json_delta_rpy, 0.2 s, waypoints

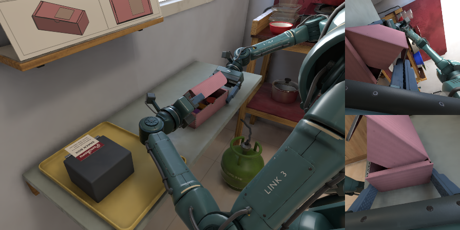R 455 -71 21, 1 88 -47, 100 0 1, 100. L 409 111 109, 0 -100 0, -59 0 81, 2. Base. Camera 68 621 475, 54 -61 -58, -76 -65 -2

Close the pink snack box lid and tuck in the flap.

{"right": {"position": {"x": 0.0, "y": -0.2, "z": -0.1}, "rotation": {"roll": -0.2, "pitch": 0.0, "yaw": 0.2}, "grip": 0.80}, "left": {"position": {"x": -3.7, "y": -0.1, "z": 3.4}, "rotation": {"roll": -0.1, "pitch": 8.4, "yaw": 0.0}, "grip": 0.00}}
